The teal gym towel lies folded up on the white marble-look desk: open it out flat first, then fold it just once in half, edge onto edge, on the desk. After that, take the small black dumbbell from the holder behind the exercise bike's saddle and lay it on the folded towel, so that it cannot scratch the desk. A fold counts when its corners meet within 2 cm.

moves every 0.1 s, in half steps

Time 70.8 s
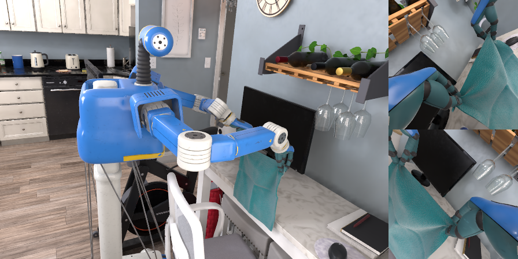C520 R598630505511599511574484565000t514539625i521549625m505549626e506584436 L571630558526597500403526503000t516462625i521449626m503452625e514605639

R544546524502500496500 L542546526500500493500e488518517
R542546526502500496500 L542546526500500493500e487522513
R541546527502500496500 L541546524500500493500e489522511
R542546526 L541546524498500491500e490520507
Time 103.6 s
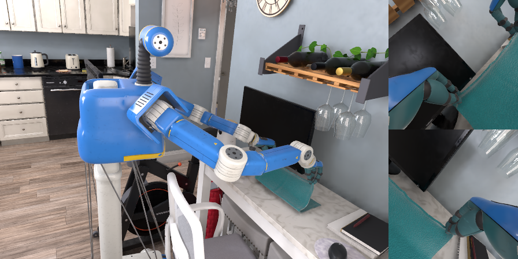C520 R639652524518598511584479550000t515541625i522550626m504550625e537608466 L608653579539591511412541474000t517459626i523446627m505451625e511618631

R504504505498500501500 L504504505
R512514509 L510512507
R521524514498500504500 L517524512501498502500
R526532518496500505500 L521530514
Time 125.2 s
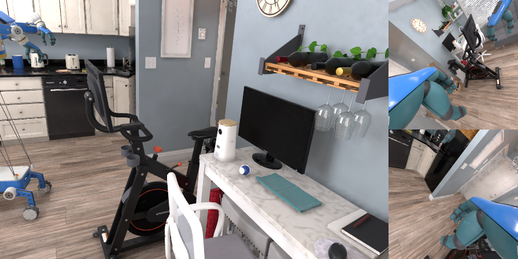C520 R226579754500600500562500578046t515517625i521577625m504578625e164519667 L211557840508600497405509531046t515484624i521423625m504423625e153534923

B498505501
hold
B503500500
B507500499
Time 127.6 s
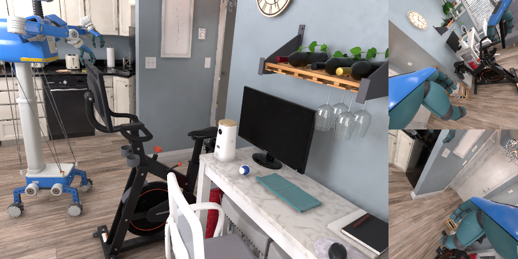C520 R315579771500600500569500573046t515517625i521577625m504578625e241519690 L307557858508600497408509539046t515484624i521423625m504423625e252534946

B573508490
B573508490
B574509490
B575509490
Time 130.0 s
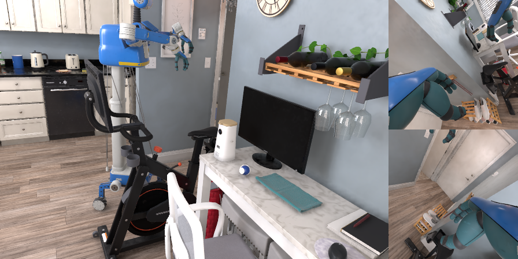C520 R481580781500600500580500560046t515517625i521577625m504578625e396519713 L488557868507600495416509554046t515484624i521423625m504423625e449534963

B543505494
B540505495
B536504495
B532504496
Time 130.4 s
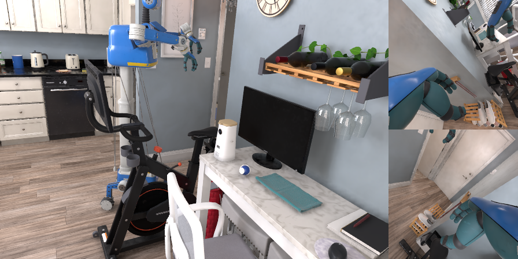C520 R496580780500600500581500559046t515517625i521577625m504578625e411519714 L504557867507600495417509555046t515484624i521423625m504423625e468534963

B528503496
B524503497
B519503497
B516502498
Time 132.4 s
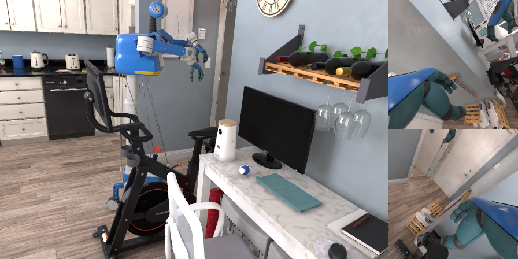C520 R507598779500600500581500558046t515517625i521577625m504578625e424536714 L517575866507600495418509556046t515484624i521423625m504423625e484550963

R498534501e503542500 L498534501e500538500
R498534501e503542500 L498534501e502538499
R497534502e500542500 L497534502e502538499
R497540502e502546499 L497542502e500546500
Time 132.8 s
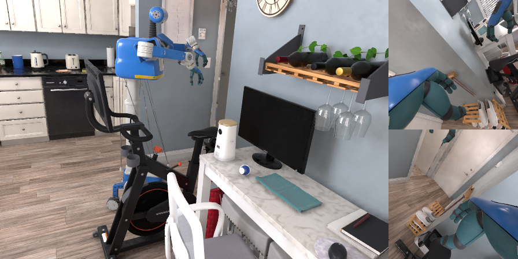C520 R507606779500600500581500558046t515517625i521577625m504578625e424544714 L517583866507600495418509556046t515484624i521423625m504423625e484558963

R496536501e502544499 L497538502e502542499
R497534500e502540499 L498534501e502536499
R498530501e503536500 L498530501e502534499
R497536502e503540500 L497536502e500538500
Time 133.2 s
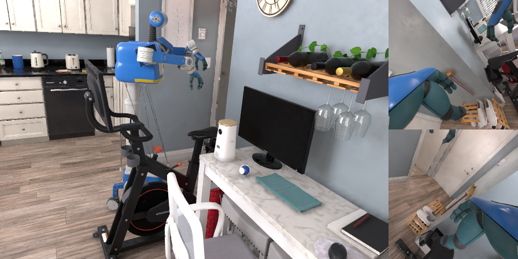C520 R507614779500600500581500558046t515517625i521577625m504578625e424552714 L517591866507600495418509556046t515484624i521423625m504423625e484566963

R497538502e502544499 L497538502e500542500
R498534501e502540499 L497534502e502538499
R498534501e502542499 L498536501e502538499
R497534500e500542500 L498536501e502538499
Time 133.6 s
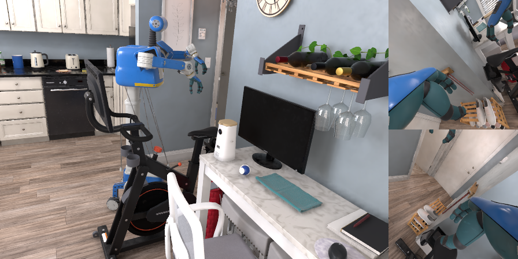C520 R507622779500600500581500558046t515517625i521577625m504578625e424560714 L517599866507600495418509556046t515484624i521423625m504423625e484575963

R496540501e500546500 L498538501e502542499
R498540501e503546500 L497540502e502546499
R498538501e503546500 L497538502e502544499
R498534501e500544500 L497534502e502542499
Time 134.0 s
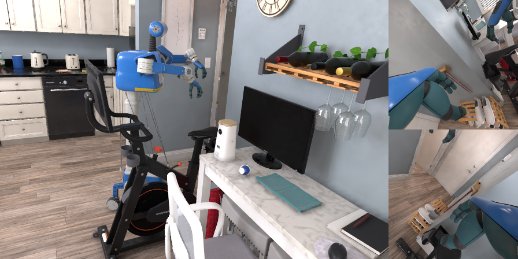C520 R507631779500600500581500558046t515517625i521577625m504578625e424569714 L517608866507600495418509556046t515484624i521423625m504423625e484584963

R497524502e500534500 L498524501e503532498
R497512502e499520498 L498514501
hold
hold
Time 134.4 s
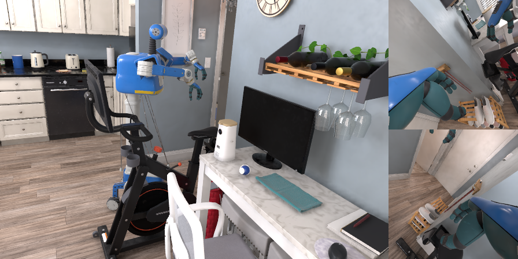C520 R507633779500600500581500558046t515517625i521577625m504578625e423573714 L517611866507600495418509556046t515484624i521423625m504423625e484588963

hold
hold
R507510510493502498500i500499500m500499500
R519524518485506497500
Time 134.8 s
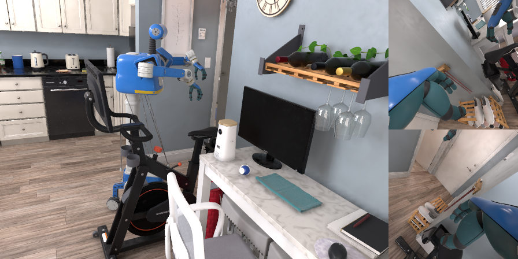C520 R508635780501600497582501557045t515517625i521577625m504577625e425575714 L517611867507600495418509556046t515484624i521423625m504423625e484588963

R532538528478508494500
R542550536471512492500t500501500
R549554541467512490500
R549554543466512488500
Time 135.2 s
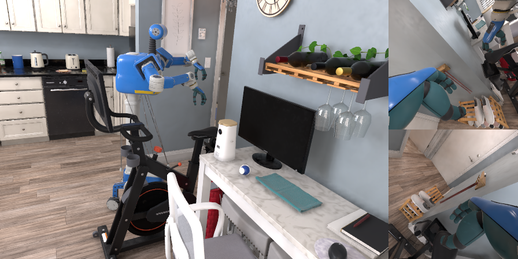C520 R518646786505597477586508550044t515517625i521576625m504577625e442596717 L517611866507600495418509556046t515484624i521423625m504423625e484588963

R549554543466512488500
R546554543465514491500
R547556542465514491500
R546556540467512490500
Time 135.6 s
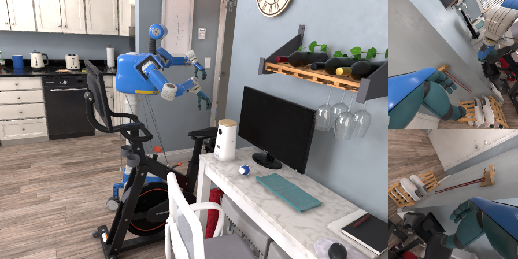C520 R528657794507588454591513538044t515517625i521576625m504577625e462612731 L517611867507600495418509556046t515484624i521423625m504423625e484588963

R548558539467512490500
R547560535467512490500
R547564522472514494500
R545566506481516495500
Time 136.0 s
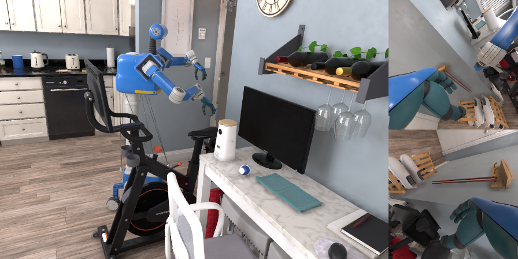C520 R539670799506576436595515526044t515517625i521576625m504577625e475621748 L517611867507600495418509556046t515484624i521423625m504423625e484588963

R540566490486518495500
R538566481490518497500e514520542
R537566476493518498500
R539562478493518498500
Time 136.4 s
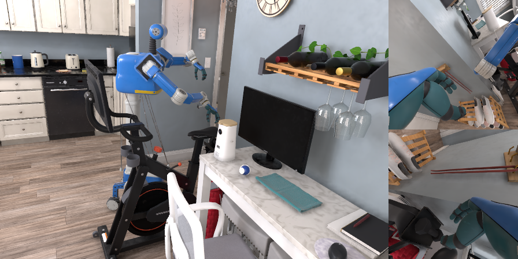C520 R547684796498571430598514511044t515517625i521576625m504577625e479626757 L517611867507600495418509556046t515484624i521423625m504423625e484588963

R529550482496514498500
R520534487497510500500
R510518493
hold
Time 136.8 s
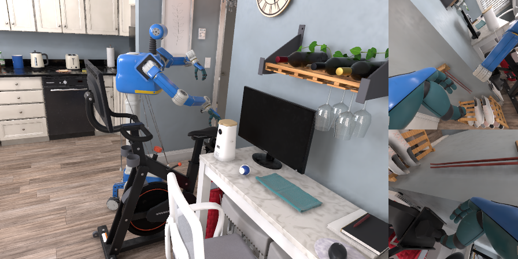C520 R551691794493570429599515505044t515517625i521576625m504577625e480629764 L517611867507600495418509556046t515484624i521423625m504423625e484588963

hold
hold
hold
hold
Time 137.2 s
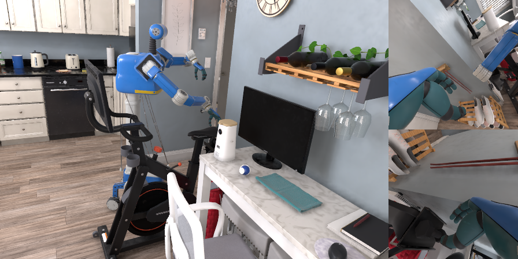C520 R551691794493570429599514505044t515517625i521576625m504577625e480629763 L517611867507600495418509556046t515484624i521423625m504423625e484588963

R500498497
hold
R499498496
R499498498
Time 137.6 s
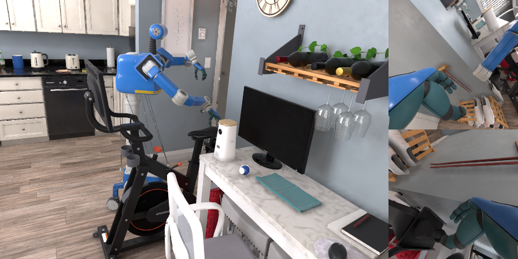C520 R551691793493570429599514505044t515517625i521576625m504577625e480629763 L517611867507600495418509556046t515484624i521423625m504423625e484588963

hold
hold
R501504489
R506512478
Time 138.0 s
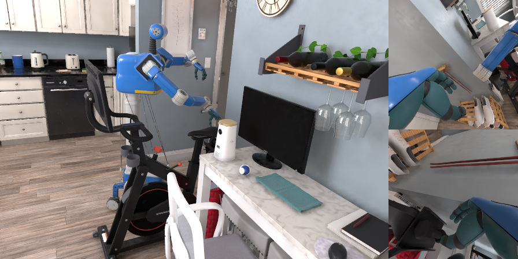C520 R552692792494570429599514505044t515517625i521576625m504577625e480629763 L517611867507600495418509556046t515484624i521423625m504423625e484588963

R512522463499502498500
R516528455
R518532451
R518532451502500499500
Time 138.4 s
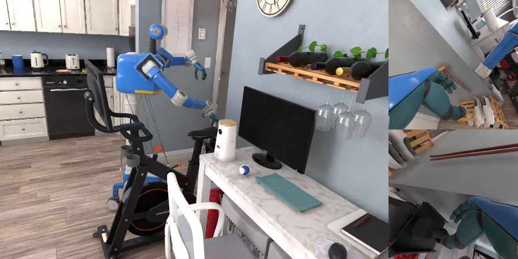C520 R556698783493570429599514504044t515517625i521576625m504577625e478630762 L517611867507600495418509556046t515484624i521423625m504423625e484588963

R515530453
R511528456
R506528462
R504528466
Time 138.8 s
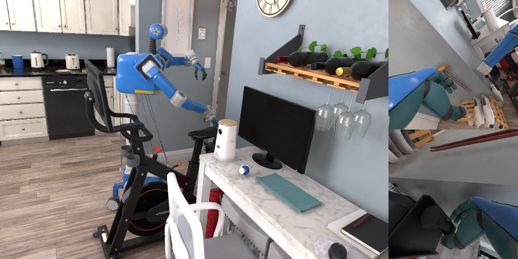C520 R558705775493570429599514504044t515517625i521576625m504577625e477632761 L517611867507600495418509556046t515484624i521423625m504423625e484588963

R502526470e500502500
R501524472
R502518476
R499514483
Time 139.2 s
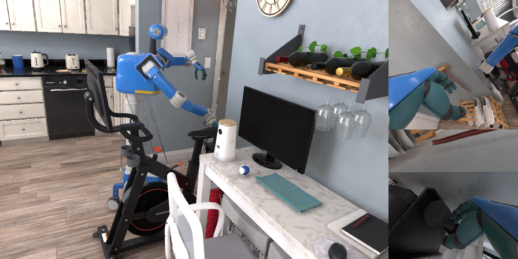C520 R559710769493570429599514504044t515517625i521576625m504577625e476632761 L517611867507600495418509556046t515484624i521423625m504423625e484588963

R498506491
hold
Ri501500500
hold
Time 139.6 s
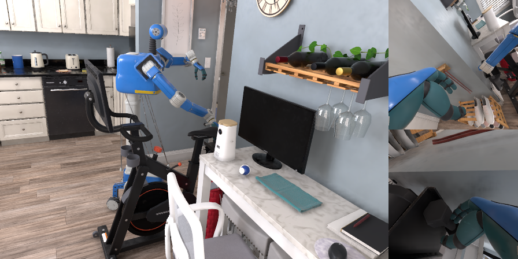C520 R559710769494570429599513504044t515517625i521577625m504577625e476633761 L517611867507600495418509556046t515484624i521423625m504423625e484588963

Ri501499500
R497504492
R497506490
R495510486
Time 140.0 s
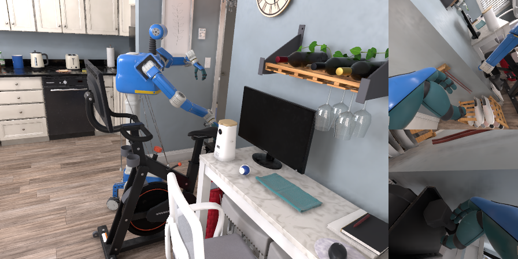C520 R559711769494570429599513505044t515517625i521577625m504577625e476633761 L517611867507600495418509556046t515484624i521423625m504423625e484588963

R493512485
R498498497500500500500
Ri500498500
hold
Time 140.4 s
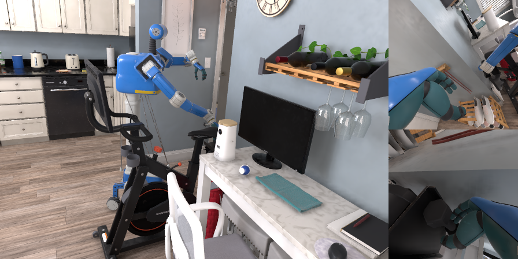C520 R559711768495570429599512505044t515517625i521577625m504577625e476633760 L517611867507600495418509556046t515484624i521423625m504423625e484588963

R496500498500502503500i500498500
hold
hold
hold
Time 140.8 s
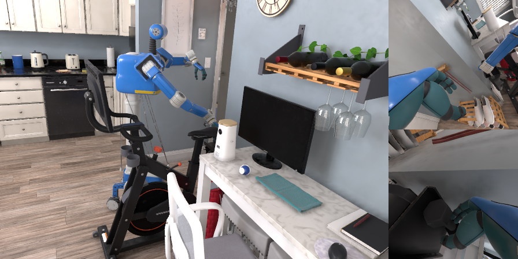C520 R559711768494570429599513505045t515517625i521577625m504577625e476633761 L517611867507600495418509556046t515484624i521423625m504423625e484588963

R496500495i500497500
R501498494
R504498492
R508498491
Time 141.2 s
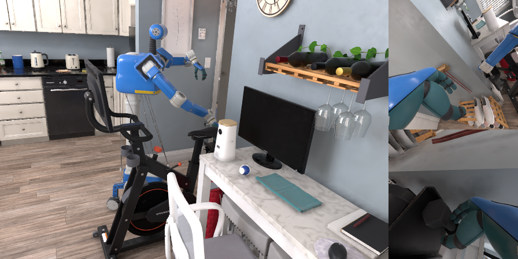C520 R560711768494570429599513505044t515517625i521575625m504577625e476633761 L517611867507600495418509556046t515484624i521423625m504423625e484588963

R508500491498500501500
R508500491
R507502492
R505502494i500501500
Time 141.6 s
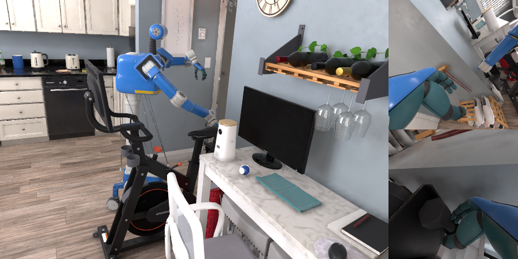C520 R562712766494570429599514505043t515517625i521574625m504577625e477632763 L517611867507600495418509556046t515484624i521423625m504423625e484588963

R502504493
R501504492
R501506492i500501500
R501506492
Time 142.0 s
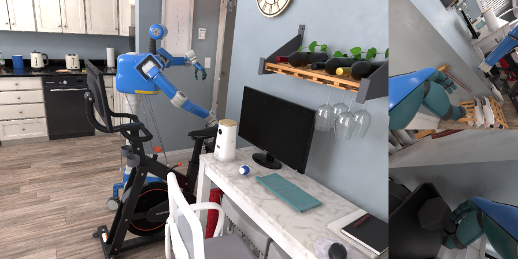C520 R563713765494570429599514505044t515517625i521576625m504577625e478633764 L517611867507600495418509556046t515484624i521423625m504423625e484588963

R500506493i500501500
R500506493
R500508493
R498508491
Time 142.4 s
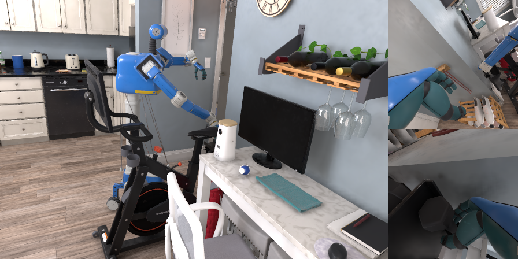C520 R564715764494570429599514505045t515517625i521577625m504577625e478633765 L517611867507600495418509556046t515484624i521423625m504423625e484588963

R497508490501502502500m500499500
R496508488
R495508486m500498500
R495510484m500497500
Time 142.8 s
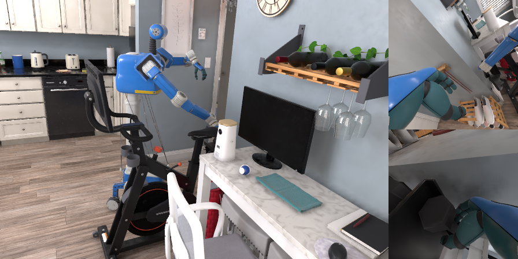C520 R564716763494570429599514505045t515517625i521576625m504579625e478634766 L517611867507600495418509556046t515484624i521423625m504423625e484588963

R494510482
R491512482
R491512482m500495501
hold
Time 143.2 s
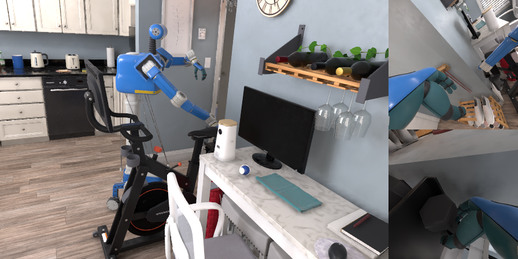C520 R564717762495570429599513505044t515517625i520575625m504579625e478634766 L516611868507600495418509556046t515484624i521423625m504423625e484588963

R493510485500502503500
Rm500494500
Rt500502500i501501501m500495500
Rt500506500i501496501m500498500
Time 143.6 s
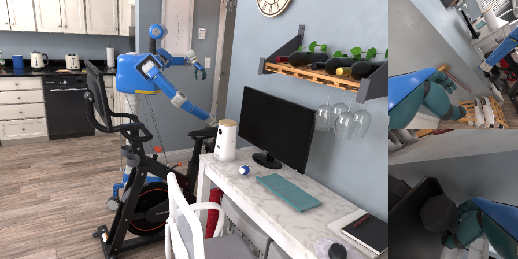C520 R564717762495570429599513506043t515518625i520574626m504578626e478634766 L517611867507600495418509556046t515484624i521423625m504423625e484588963

Ri501496500m500499499
Rt500506500i501493500
Rt500505499i500500499
Rt500505500i500501500m500500501
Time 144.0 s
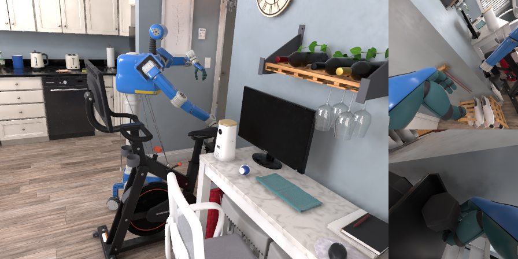C520 R564718761494570429599514505034t515525624i521569625m504579625e478634766 L517611867507600495418509556046t515484624i521423625m504423625e484588963

Rt500504500
Rt500503500
R496498495t500504500m500499500
Rt500504500
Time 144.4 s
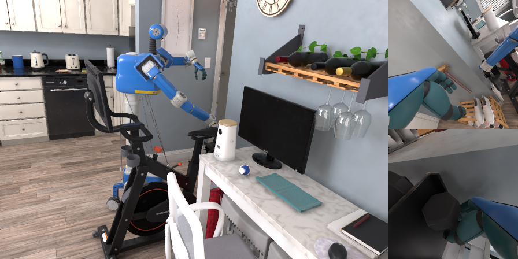C520 R563718761493570429599514505031t516530625i521571626m504581626e478634766 L517611867507600495418509556046t515484624i521423625m504423625e484588963

hold
Rt500504500
Rt499504500
Rt499504500m500499500
